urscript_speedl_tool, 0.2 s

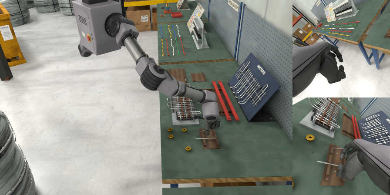R 272 891 1050, -2 100 -6, 35 6 93, 5, tips 16 32 108, 22 60 109, 5 44 75, -11 40 66, -27 38 59. L -169 763 2013, 0 100 0, -47 0 -88, 2, tips 15 -34 108, 22 -59 109, 5 -43 74, -11 -40 66, -27 -38 60. Base. Camera 955, -4 52 85, 100 7 0

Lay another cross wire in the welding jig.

speedl(in_tool([0.000, 0.001, 0.025, 0.00, 0.00, 0.00]), a=5) # right
rq_move(243) # right
set_thumb([0.000, 0.000, 0.000]) # right
set_index([0.000, 0.000, 0.000]) # right
set_middle([0.000, 0.000, 0.000]) # right
set_ring([0.000, 0.000, 0.000]) # right
set_little([0.000, 0.000, 0.000]) # right
speedl(in_tool([0.000, 0.000, 0.000, 0.00, 0.00, 0.00]), a=5) # left
rq_move(250) # left
set_thumb([0.000, 0.000, 0.000]) # left
set_index([0.000, 0.000, 0.000]) # left
set_middle([0.000, 0.000, 0.000]) # left
set_ring([0.000, 0.000, 0.000]) # left
set_little([0.000, 0.000, 0.000]) # left
set_base([0.000, 0.000, 0.00])
